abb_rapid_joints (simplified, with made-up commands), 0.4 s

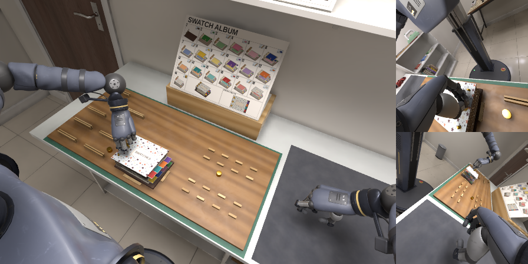R joints 70 74 -80 77 125 -79 -94, 463 -433 116, 0 0 -100, 0 100 0, 17, tips 17 24 107, 17 69 107, 6 43 74, -10 40 66, -21 39 60. L joints 81 54 -99 101 120 -77 -98, 400 212 92, 0 0 -100, 73 68 -1, 0, tips 22 -44 122, 23 -53 124, 6 -55 124, -10 -42 56, -22 -41 51. Torso joints 706. Base. Camera 92 -241 748, 58 29 -76, 48 -87 3
T_ROB_R: MoveAbsJ [69.6,73.7,-80.4,77.2,124.5,-79.3,-94.1], v10, fine, tool0;
T_ROB_R: g_MoveTo 17.2;
T_ROB_R: Set_thumb [16.7,23.9,106.6];
T_ROB_R: Set_index [17.1,69.1,107.4];
T_ROB_R: Set_middle [6.4,43.2,74.0];
T_ROB_R: Set_ring [-9.8,40.2,66.1];
T_ROB_R: Set_little [-21.5,39.1,59.5];
T_ROB_L: MoveAbsJ [80.7,54.4,-98.9,100.8,119.8,-77.5,-98.3], v10, fine, tool0;
T_ROB_L: g_MoveTo 0.0;
T_ROB_L: Set_thumb [21.6,-43.5,121.7];
T_ROB_L: Set_index [23.2,-53.2,124.2];
T_ROB_L: Set_middle [6.3,-55.0,123.8];
T_ROB_L: Set_ring [-10.5,-42.3,56.2];
T_ROB_L: Set_little [-22.0,-41.4,50.9];
Set_torso [705.6];
Set_base [0.0,0.0,0.0];

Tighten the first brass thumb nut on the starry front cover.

T_ROB_R: MoveAbsJ [69.5,73.4,-80.5,76.9,124.5,-79.2,-94.2], v10, fine, tool0;
T_ROB_R: g_MoveTo 17.4;
T_ROB_R: Set_thumb [16.6,23.3,106.6];
T_ROB_R: Set_middle [6.4,43.4,73.5];
T_ROB_R: Set_ring [-9.8,40.2,65.5];
T_ROB_R: Set_little [-21.1,39.2,58.8];
T_ROB_L: MoveAbsJ [80.4,58.3,-99.2,103.6,119.7,-68.9,-88.0], v40, fine, tool0;
T_ROB_L: g_MoveTo 35.0;
T_ROB_L: Set_thumb [13.0,-18.4,124.2];
T_ROB_L: Set_index [24.8,-68.6,125.3];
T_ROB_L: Set_middle [6.7,-71.0,125.2];
T_ROB_L: Set_ring [-10.4,-40.0,64.6];
T_ROB_L: Set_little [-21.0,-39.3,56.5];
Set_torso [706.8];
